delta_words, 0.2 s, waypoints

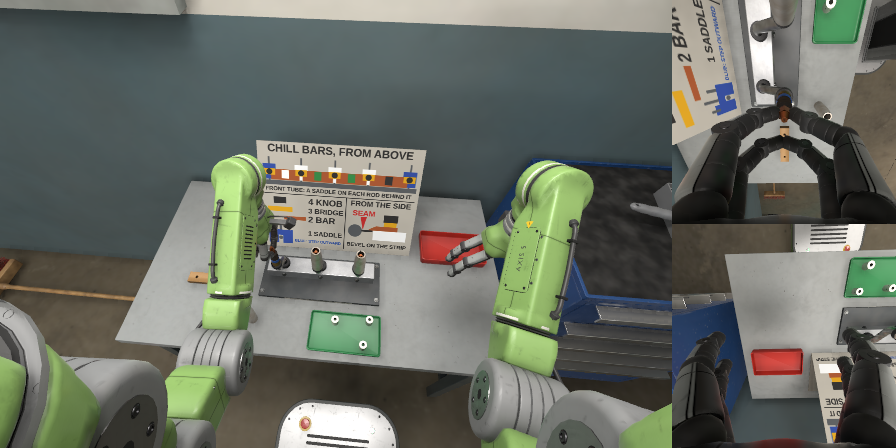R 326 604 306, 0 100 0, -100 0 9, 126, tips 18 -74 147, 18 74 147, -18 74 147, -18 -74 147. L -176 664 388, -1 100 0, -12 0 -99, 7, tips 18 11 145, 18 -11 145, -18 -5 142, -18 4 142. Base. Head 5 55. Camera 1646, 0 82 57, 100 0 0

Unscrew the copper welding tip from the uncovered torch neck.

R right 0 L right 1 up 1 near 3 ccw 9 close 7t500470482i499542469m500534476r500467476 B500500500 E501500
